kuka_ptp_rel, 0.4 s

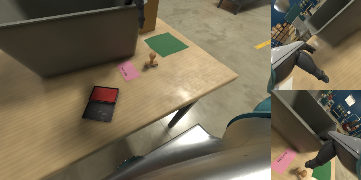R joints 143 48 -116 106 88 -69 57, 547 -230 219, 0 0 -100, 100 0 0, 81, tips 16 0 124, 21 96 125, 4 95 125. L joints 115 64 -70 117 -98 95 -130, 481 289 243, 0 0 -100, -100 0 0, 96, tips 15 12 123, 21 -106 124, 4 -106 125. Torso joints 256. Head -27 55. Camera 153 -33 400, 51 -26 -82, -45 -89 0

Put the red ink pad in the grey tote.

R: PTP_REL {A1 0.67, A2 1.15, A3 0.28, A4 2.84, A5 -0.41, A6 -0.85, A7 1.68}
R: GRIP(78.1)
R: SET_index({index_x -0.8, index_y -1.1, index_z 0.7})
L: PTP_REL {A1 0.77, A2 0.17, A3 -1.13, A4 0.06, A5 0.16, A6 -0.52, A7 0.10}
